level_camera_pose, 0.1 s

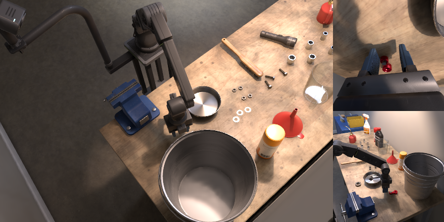R -54 1025 492, 1 100 0, 94 -1 34, 45. Camera 1067, -9 87 49, 99 10 0
R486756373501600500594499534045

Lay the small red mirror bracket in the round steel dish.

R486756371
